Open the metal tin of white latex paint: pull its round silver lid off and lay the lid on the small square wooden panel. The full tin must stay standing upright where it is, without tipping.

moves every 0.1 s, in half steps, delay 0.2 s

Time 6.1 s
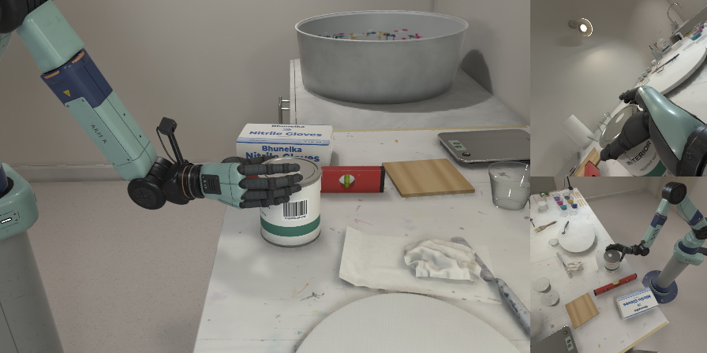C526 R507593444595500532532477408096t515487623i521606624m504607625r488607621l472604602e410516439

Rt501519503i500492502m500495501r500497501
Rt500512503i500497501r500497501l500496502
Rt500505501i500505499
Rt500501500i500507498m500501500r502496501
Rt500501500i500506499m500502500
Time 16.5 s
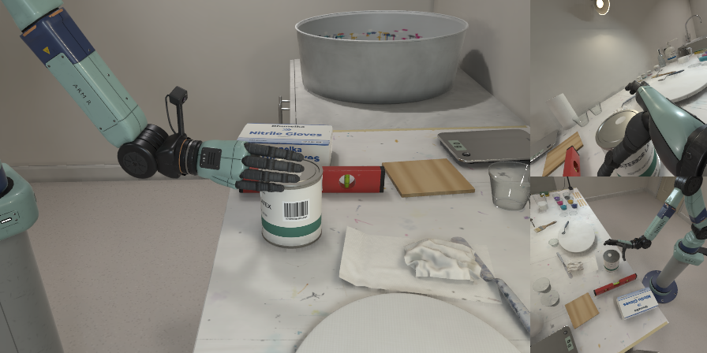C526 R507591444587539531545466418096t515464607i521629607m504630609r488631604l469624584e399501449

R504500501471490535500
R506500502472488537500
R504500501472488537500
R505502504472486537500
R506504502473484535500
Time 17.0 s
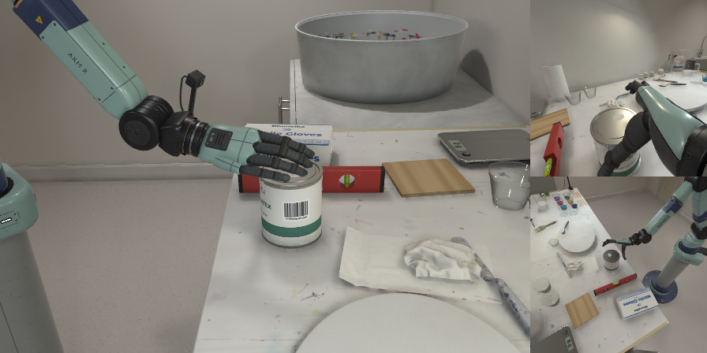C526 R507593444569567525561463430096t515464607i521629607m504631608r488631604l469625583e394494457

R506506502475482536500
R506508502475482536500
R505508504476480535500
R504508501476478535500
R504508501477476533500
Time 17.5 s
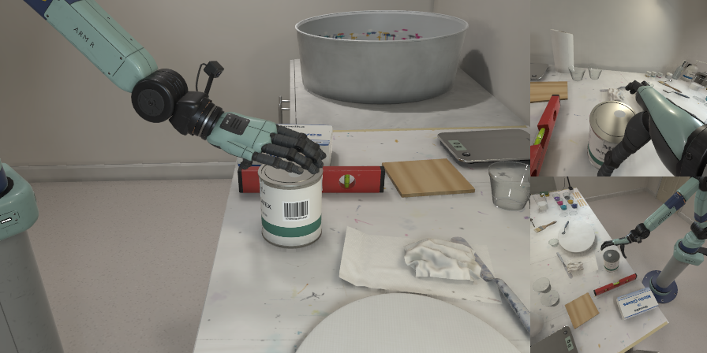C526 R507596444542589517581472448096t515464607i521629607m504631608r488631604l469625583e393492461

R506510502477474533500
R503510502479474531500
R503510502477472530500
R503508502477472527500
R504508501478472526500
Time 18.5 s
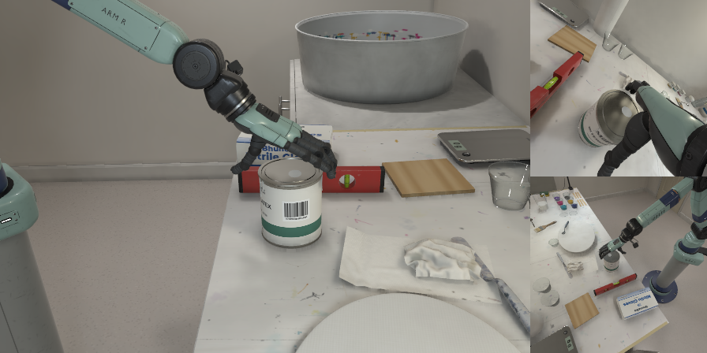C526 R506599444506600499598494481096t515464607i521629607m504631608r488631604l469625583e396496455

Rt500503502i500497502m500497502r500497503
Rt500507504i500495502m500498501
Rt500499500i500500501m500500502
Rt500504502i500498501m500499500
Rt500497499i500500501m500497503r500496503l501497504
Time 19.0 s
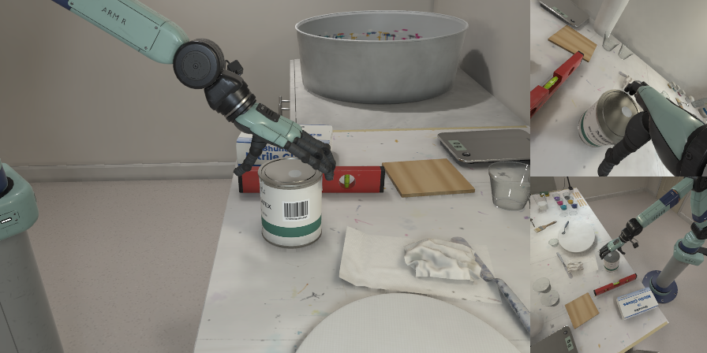C526 R506599444506600499598494481096t515470611i521625611m504627611r488628608l470623586e396496455

Rt500505505i500489508m500488509r500488509l502489511
Rt500509507r500488509
Ri500489508m500488508r500488508l501489509
Rt500507504i500502498m500500499r500488507l500489508
Rt500504502r500488505l500490506
Rt500504502r500499500l500491506
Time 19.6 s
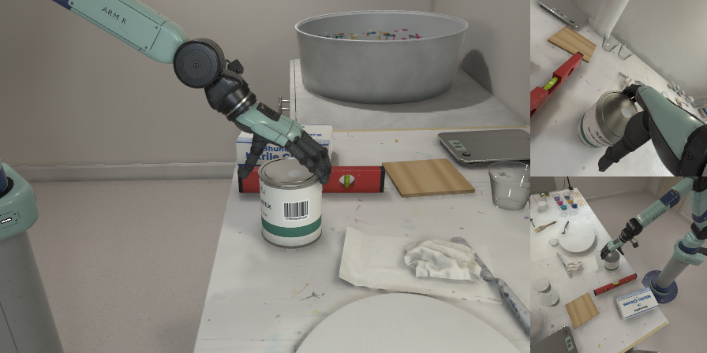C526 R507599444507600499598493481096t515478618i521619617m504617620r488614618l472610598e396496455

Rt500506503r500501499l501492504
Rt500508504l500496502
Rt500510504l500497502
Rt500510503
Rt500510501
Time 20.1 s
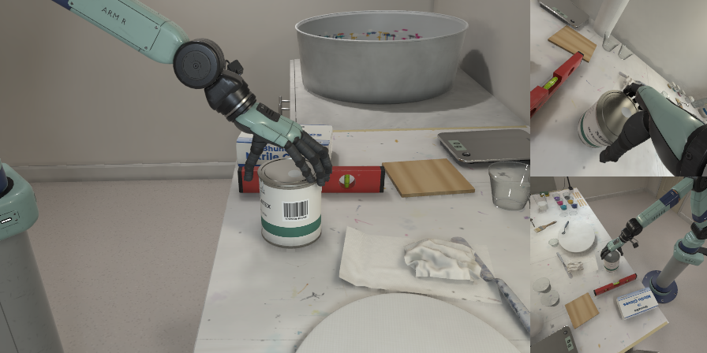C526 R506599444506600499598494481096t515486622i521622613m504619617r487613618l472598605e396496455

Rt500502500r500501499l500501499
Rt500507502i500494503m500496502r500502498l500515491
Rt500523502i500487505m500492502r500502498l500515490
Rt501538501i500482507m500489503r500500499
Rt501537500r501496502
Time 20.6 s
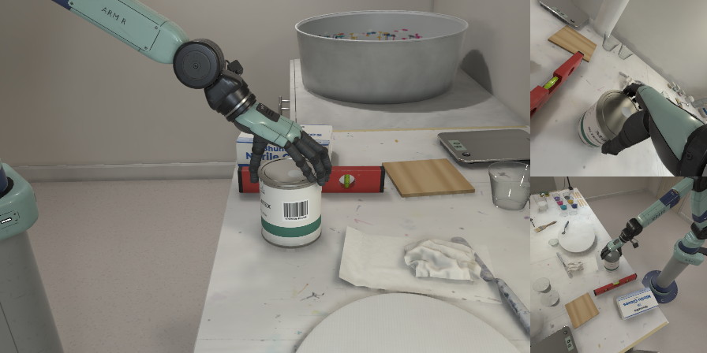C526 R506599444506600499598494481096t515496625i521620614m504618618r487615617l472609599e396496455

Ri500483506m500489502r501496502
Rt501532500m501488503
Rr500499500
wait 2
R500490500i499483506r500497501
R500482500
R502482501
hold
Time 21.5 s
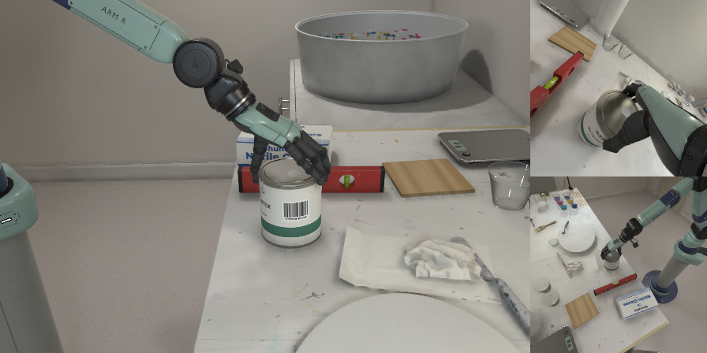C526 R506599444505600499598494481096t515500625i521619614m504618618r487614617l473610598e395496455

hold
R500486500
hold
hold
hold
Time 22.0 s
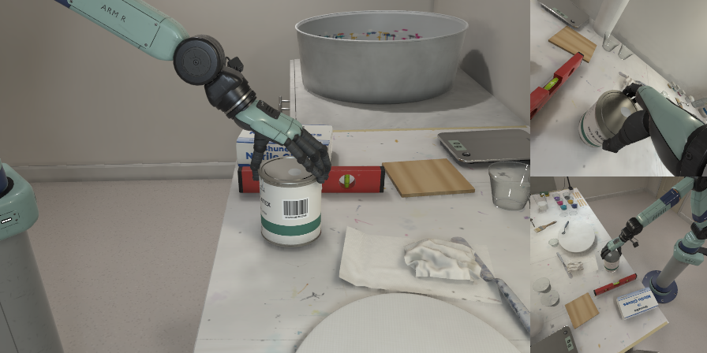C526 R506598444506600499598494481096t516500625i521619615m504618618r487614617l473610598e395495455

hold
R500492500t500530500i499484506m501489502r500498501
Rt499527501i499486506m501490502r500499501
R500494500t499524501i499487505
Rt499523502i499488505m501491502r500501500
Rt499522501r500502499
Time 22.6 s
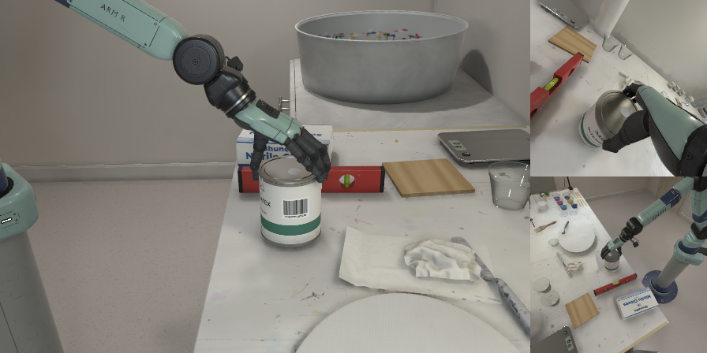C526 R506598444506600499598494481096t516500625i521619615m504618618r487614617l473610598e395495455

Rt499521501i499489504
hold
Rt500517501i500493503r501498500
Rt501514501i500497501m500494501
R500508500r500497501
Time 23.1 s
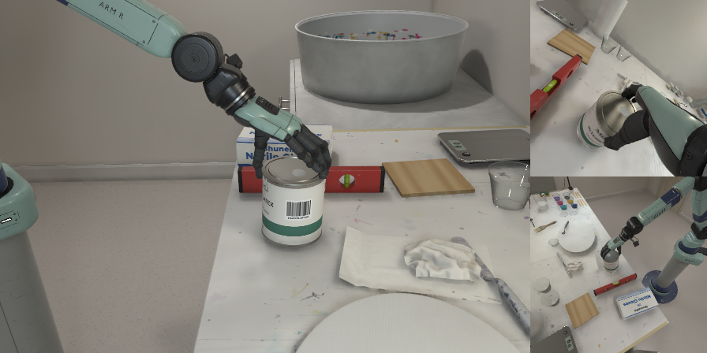C526 R506596444507600498598493481094t514506626i520612618m504617618r487615617l473611598e394495455

R500512500
R501516498
Rt500513500
R500518500t500506501i500499501m500497501l500501499
Rt499500500i500501500m500501500r500501500l500501500
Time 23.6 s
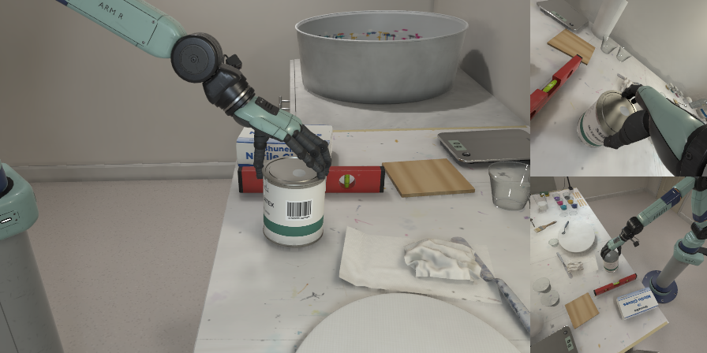C526 R507596444508600498598492481094t515505626i520612618m504617618r487613617l473611598e395495455

Rt500498499i500503498m500503498r500503498l500502498
Rt500495498i500505496m500505496r500504497l500505496
Rt500487496i500512492m500511491r500509493l498514486
Rt504468483i501515491m500513490r500514490l498511489
Rt500468482i502515490m501508494r500511493l498506493
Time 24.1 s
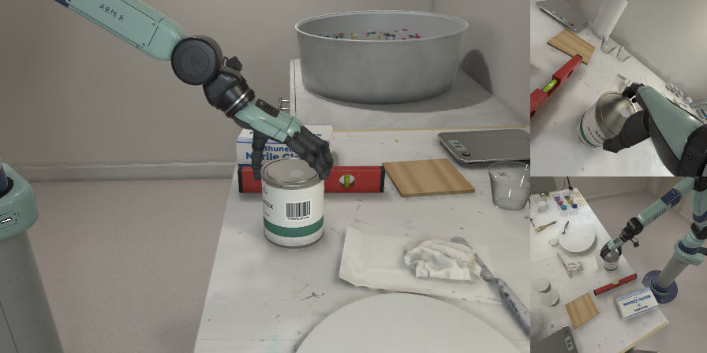C526 R507598444508600498598492481096t515498624i520618614m503622614r487617614l472616593e395495455

Rt499478488i501507496m501501500r500507495l499502497
R498502499t497489492i500501499
Ri500497503m500498502l499503497
Rt501498498i500497503
hold
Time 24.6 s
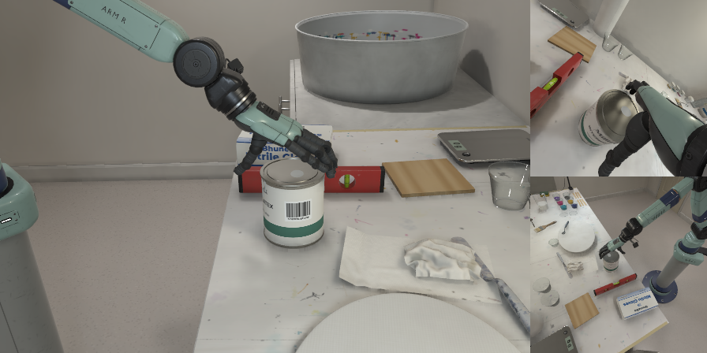C526 R507599444506600499598494481096t514467609i521630607m504629610r487629606l470622587e396496455

hold
R502500501499500502500
R508498503492500507500
R514496505488500513500
R512494504
hold
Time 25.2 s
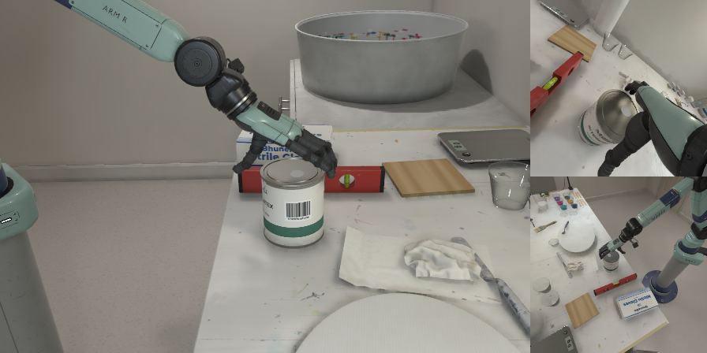C526 R507599444504600496598496481096t515466608i521628609m504628610r487629606l470624585e397496457

hold
Rt500502503i500497503m500497503r500497503l501498503
Rt500505504i500496503m500498501
Rt500502502i500497502m500497502
Rt500507504i500495503m500497501
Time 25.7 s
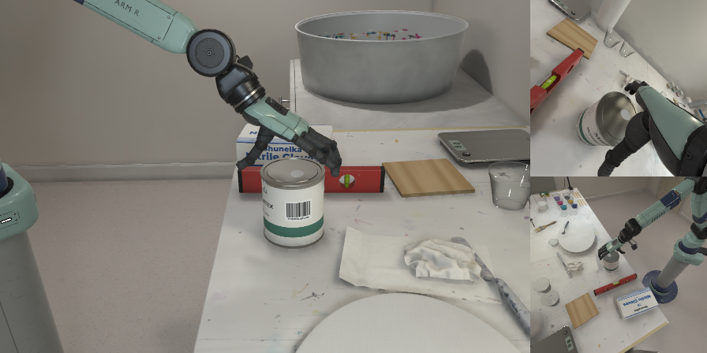C526 R508598444500600493598498481096t515467609i521627610m504627611r487628607l470623586e398497459

Rt501514507i500492504m500495502r500494504l501496504
Rt500503503i500490507m500491507r500489508l501490509
Rt500505504i500491507m500491508r500488509l501488510
Rt500502502i500493506m500491508r500489508l500489509
R500502500499500502500t500505503i500505496m500489507r500488506l500487508
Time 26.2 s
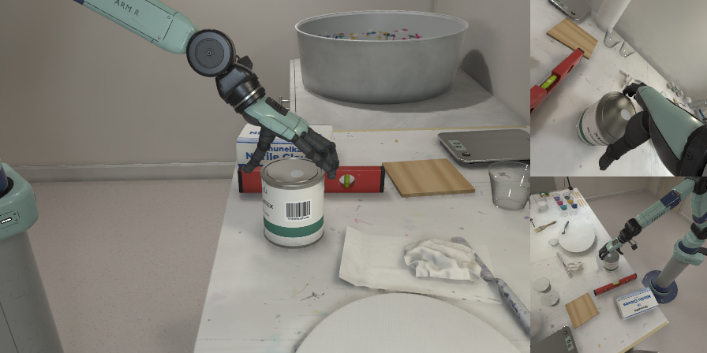C526 R508598444500600493598498481096t515477616i521617616m504620616r487619614l472613596e398497459

Rt500505503i500505495m500501499r500487504l500489506
R497504500t500506504m500502498r500496501l500492504
Rt500507504i500503498r500501500
Rt500511504i500502499
Rt500513502i500502499
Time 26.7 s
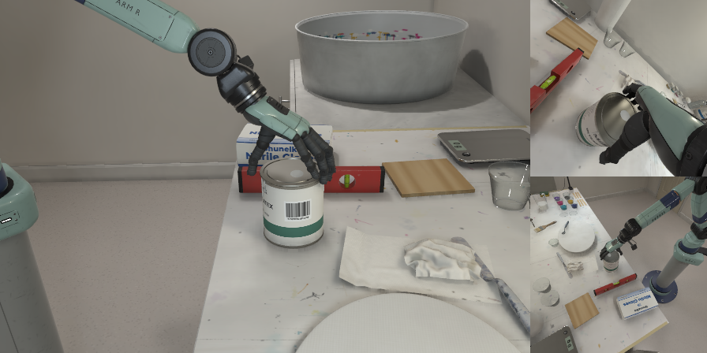C526 R508598444500600492598499482096t515484621i521621614m504616620r487609620l472596607e399497459

Rt500511501
Rt500503501i500497502m500498501r501503497l500511494
Rt500517503i499490505m500493502l500516491
Rt501534502i499483507m500489502
Rt501540501i499483506m500488502r500496501
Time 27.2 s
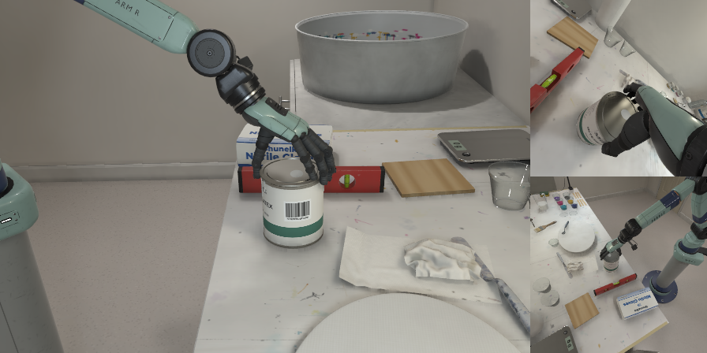C526 R508598444500600492598499482096t515494624i521621614m504616620r487613618l472601604e398497459

Rr500496502
Rm500487503
hold
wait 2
R502488497e495498494
R502478497e490496493
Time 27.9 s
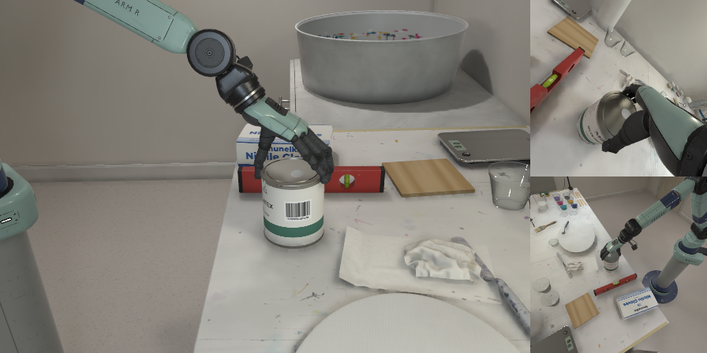C526 R508598444499600493598499482096t516498625i521617616m503616620r487613618l473610598e398497459

R502478497e491496496
R503480500t498534500m501485502r501498501e493494500
hold
hold
Ri499485505r501499500
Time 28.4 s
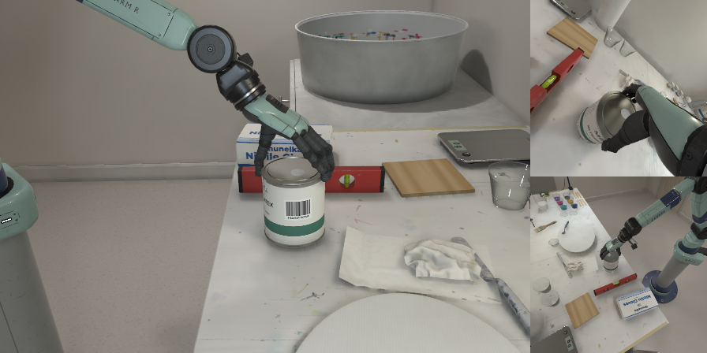C526 R508597444499600493598500481096t517498625i521617616m504617620r487614618l473610598e398496458

hold
hold
Rt497534500m502485503r501497501
R500482500
R500486500500500497500
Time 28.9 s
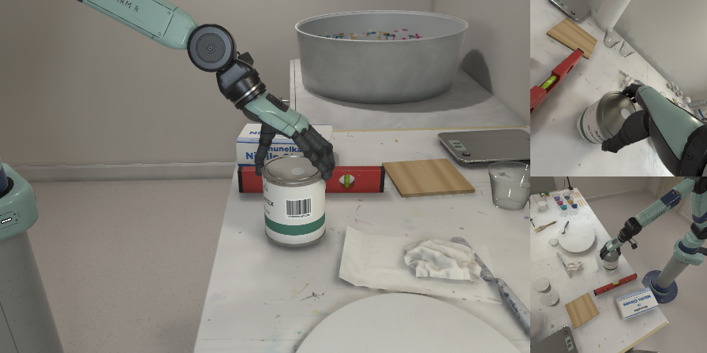C526 R508596444499600493598500481096t516498625i521617616m504617620r488614618l472610598e398496458

R502494501
R500504503
R500506503
R500508500t499517502i499492503m500492502r500498501
Rt501500500i499500500m500499500r500501500l500501500
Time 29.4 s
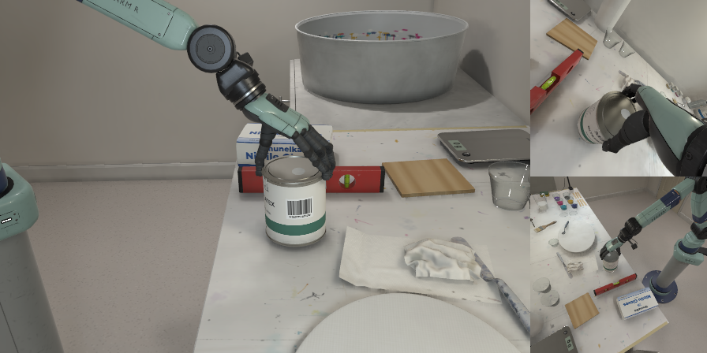C526 R508597444500600493598499481096t515498625i522617616m505617620r488614618l472610598e398496458

R498500499t500498499i500502498m500502498r500502498l500502498
Rt499496499i500504497m500504497r500504497l500504497
Rt499489496i500509493m500510492r500512491l499512488
Rt502474485i500510493m500511491r500511492l499510490
Rt501477488m500507494l499506494
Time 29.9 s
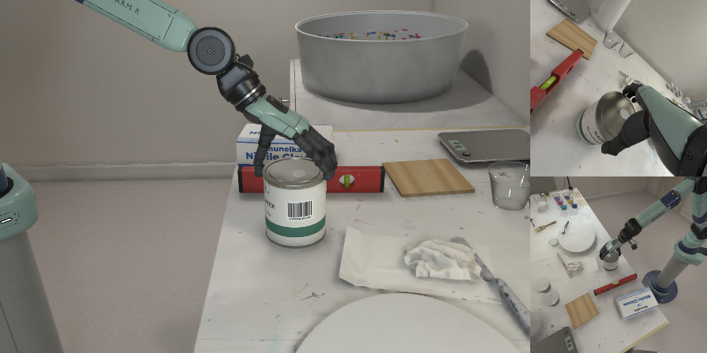C526 R508597444500600493598498481096t515493624i522622613m504622616r488619614l472616594e398496458

Rt499484490i499501500m500501498r500504497l499504496
Rt498494496
Rt499497497
R501500498502500504500
R501496496504500511500t500498498
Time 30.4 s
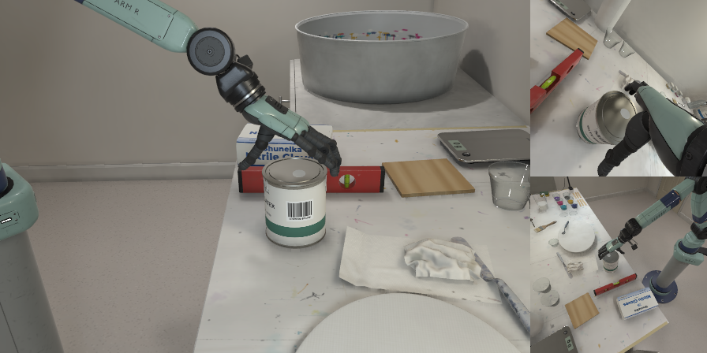C526 R508597444500600493598498481096t515468610i521627609m504627611r488628608l470623587e398496458

R501492496506500512500t500501501i500499501r500498501l500499501
R501494498506500509500t500506505i500496503m500498501
Rt500502501i500498501m500499500
Rt500508505i500495503m500497502
Rt500499499i500499501m499500500
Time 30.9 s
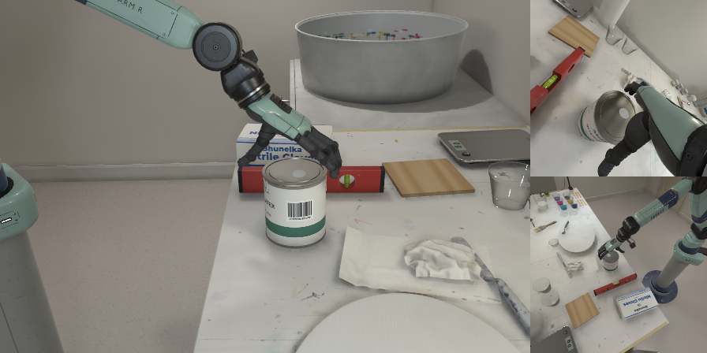C526 R508597444494600496598505481096t515471613i521624612m504626611r488626608l470622588e399498455

Rt500505503i500496503m500498501r500495504l501496505
Rt500500501i500492506m500491507r500490508l502492508
Rt500507505i500489508m500489509r500489509l501491509
Rt500507504i500496503m500490508r500488508l501489509
Rt500507504i500503497m500497502r500487506l500489508
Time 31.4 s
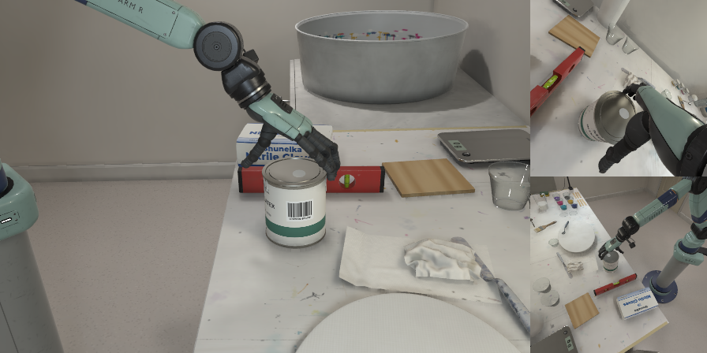C526 R508596444494600496598505481096t515475615i521619616m504619617r488618615l472615594e399498455

Rt500505503m500502498r500486504l500491506
Rt500504503r500499500l500489506
Rt500506503i500501499m500502498r500501500
Rt500507503
Rt500511503l500499501
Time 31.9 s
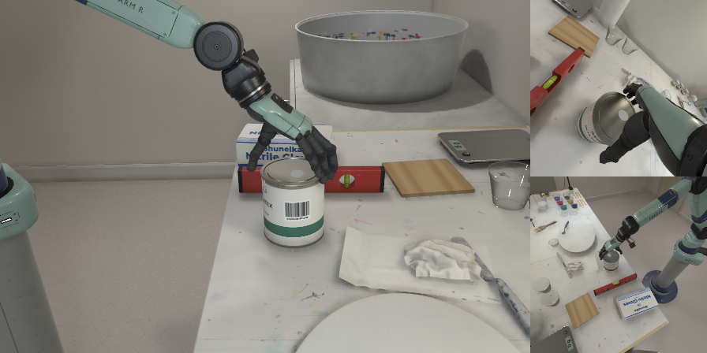C526 R508596444494600496598505482096t515484621i521622613m504620617r487611619l472599605e399498455

Ri500501500
hold
Rl500498501
Rt500504500i500494503m500496501r500504497l500515490
Rt501521502i500486506m500492503
Rt501535500i500481507m500489503
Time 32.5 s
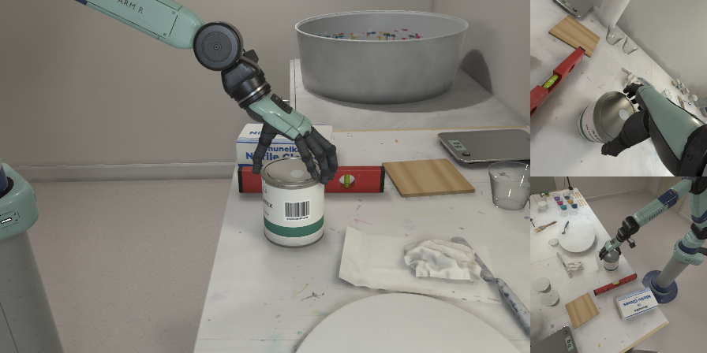C526 R508597444494600496598505481096t515494624i521622614m504619617r487612619l472599605e399498455

Rt501534500r500500499
Rt501534500i499485505m500491502r501495502l499503498
hold
hold
Rr500499500
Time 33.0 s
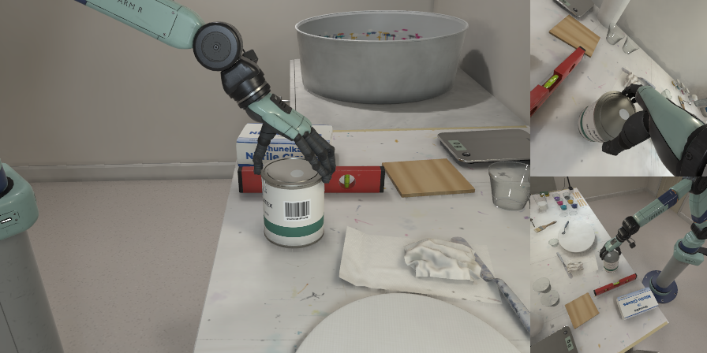C526 R508597444494600496598505482096t515497624i522617616m504616618r488612618l472611597e399498455

Rr500501500
hold
Rr500498501
Rr500499500
Ri498485505m501490502r500501499
hold
Rr500498501
R501498498
R501488498
R501480498r500501500
R501480498
hold
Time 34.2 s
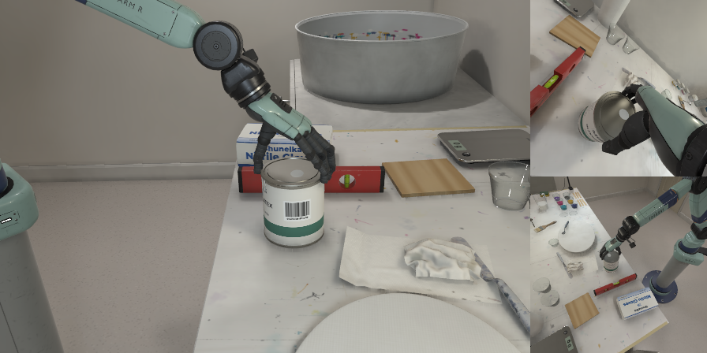C526 R508596444493600496598506482096t516498625i521617616m504617618r487613618l472612597e399498455

hold
Rt501529499i500485506m500489506r500495502l500494504
Rt502525493i501481507m500481505l500489508
Rt502517494i501481506m500484504l500489507
Rt500490501i501496502m499498499r500504498l500498502
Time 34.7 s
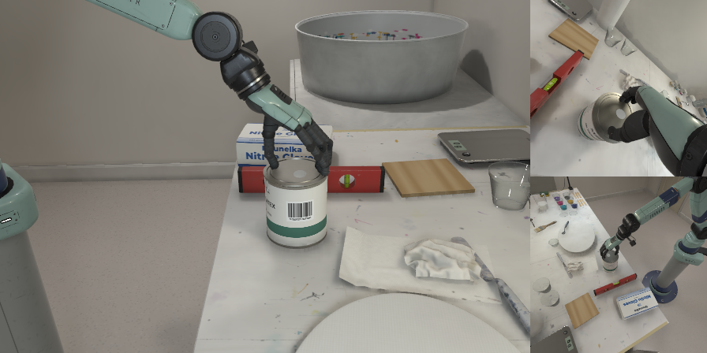C526 R508592444495600496598505482050t516534625i520597625m505601624r487610619l472607601e398497455

Rt498449502i501519492m499521494r500512493l499513491
R493512502499500504500t498429490i501529486m500534487r500516490l498521482
R496512502t497443485i501533482m500526489
Rt499467484m500515492r500508493
Rt500489492i500508494m500507495r500505495l499505494
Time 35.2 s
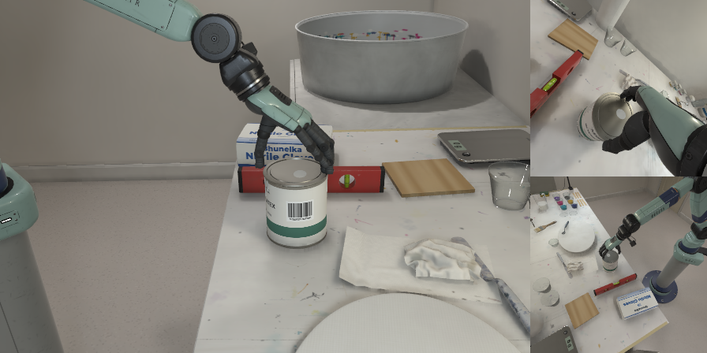C526 R508594444494600495598505481096t515477617i521620615m504621615r487623611l471619591e398497456

Rt501496496
R500502500
R503508500500500497500
R506516499499500494500
R506522499499500494500
